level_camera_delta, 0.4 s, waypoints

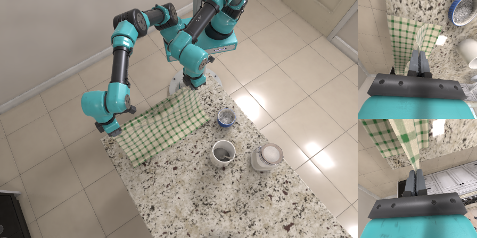R -305 836 282, 5 98 -21, 55 -21 -81, 3. L 21 847 496, 0 100 0, 55 0 -84, 3. Camera 1072, -5 93 37, 100 6 0

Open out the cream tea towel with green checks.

R444632575523500505501 L444630582500500500497
